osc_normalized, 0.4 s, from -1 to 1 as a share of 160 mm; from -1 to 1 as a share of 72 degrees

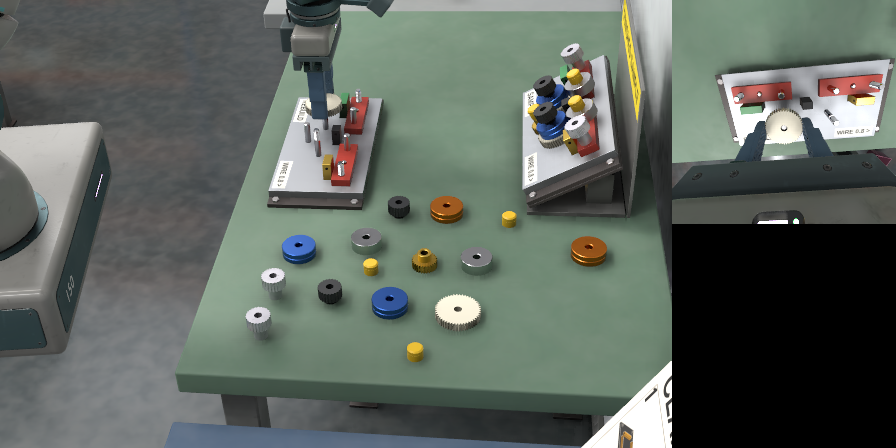R 456 267 62, 0 0 -100, -15 -99 0, 46. Base. Camera 502 -984 790, -3 80 -60, 100 -2 -7

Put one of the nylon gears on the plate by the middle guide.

[0.000, 0.000, -0.058, 0.000, 0.000, 0.000, 0.34, 0.000, 0.000, 0.000]
